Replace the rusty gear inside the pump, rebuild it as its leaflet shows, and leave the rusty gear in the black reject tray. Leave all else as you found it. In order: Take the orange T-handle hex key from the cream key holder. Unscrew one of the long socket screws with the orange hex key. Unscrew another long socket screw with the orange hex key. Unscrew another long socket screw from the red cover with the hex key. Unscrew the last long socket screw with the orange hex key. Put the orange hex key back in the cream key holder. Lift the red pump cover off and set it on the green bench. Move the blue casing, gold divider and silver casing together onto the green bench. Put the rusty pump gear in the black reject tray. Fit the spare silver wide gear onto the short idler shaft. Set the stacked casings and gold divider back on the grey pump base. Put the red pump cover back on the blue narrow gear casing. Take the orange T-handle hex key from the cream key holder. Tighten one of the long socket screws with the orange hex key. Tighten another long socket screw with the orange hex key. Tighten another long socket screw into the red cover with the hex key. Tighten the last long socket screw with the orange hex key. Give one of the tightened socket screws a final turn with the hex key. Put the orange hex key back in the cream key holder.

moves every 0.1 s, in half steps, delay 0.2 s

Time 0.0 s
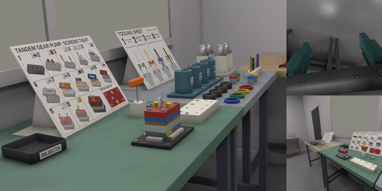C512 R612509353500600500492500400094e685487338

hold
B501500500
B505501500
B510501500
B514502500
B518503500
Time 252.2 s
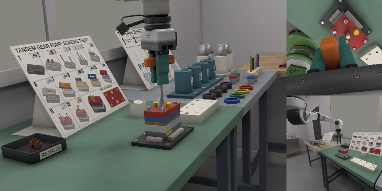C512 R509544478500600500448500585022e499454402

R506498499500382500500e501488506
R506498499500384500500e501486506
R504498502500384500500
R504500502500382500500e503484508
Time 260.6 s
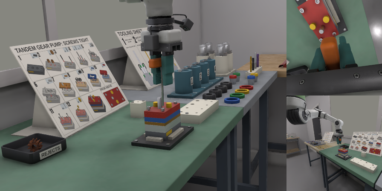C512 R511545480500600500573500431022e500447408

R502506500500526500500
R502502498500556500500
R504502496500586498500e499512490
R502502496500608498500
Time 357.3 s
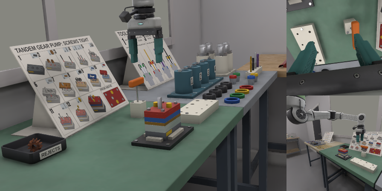C512 R502537535500600500411500546075e500459455

done
